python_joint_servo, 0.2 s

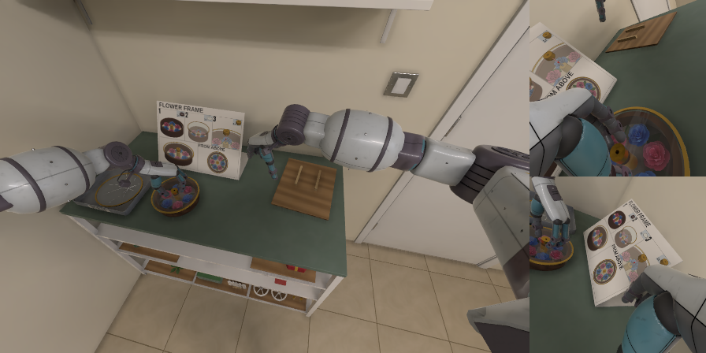R joints 73 46 -74 109 51 -60 34, 677 -87 190, 1 0 -100, 85 52 0, 85, tips 21 -14 152, 22 128 153, 8 54 93. L joints 80 52 -93 82 108 -42 -50, 714 273 66, -1 2 -100, -43 90 2, 35, tips 21 -30 153, 34 -85 155, 9 -86 155. Torso joints 553. Base. Head -9 48. Camera 128 -12 731, 67 -11 -74, -16 -99 0
right.servo_j([1.276, 0.802, -1.296, 1.904, 0.887, -1.044, 0.593])
right.gripper.move(0.085)
right.move_thumb(0.021, -0.014, 0.152)
right.move_index(0.022, 0.128, 0.153)
right.move_middle(0.008, 0.054, 0.093)
left.servo_j([1.395, 0.913, -1.616, 1.430, 1.885, -0.734, -0.865])
left.gripper.move(0.035)
left.move_thumb(0.021, -0.030, 0.153)
left.move_index(0.034, -0.085, 0.155)
left.move_middle(0.009, -0.086, 0.155)
torso.move(0.553)
base.move(0.000, 0.000, 0.000)
head.move(-0.158, 0.830)

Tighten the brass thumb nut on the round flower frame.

right.servo_j([1.276, 0.801, -1.296, 1.903, 0.887, -1.045, 0.593])
right.move_thumb(0.022, -0.014, 0.152)
right.move_index(0.022, 0.130, 0.153)
right.move_middle(0.008, 0.054, 0.094)
left.servo_j([1.423, 0.952, -1.683, 1.521, 1.698, -0.581, -0.505])
left.gripper.move(0.036)
left.move_index(0.034, -0.086, 0.155)
left.move_middle(0.009, -0.086, 0.154)
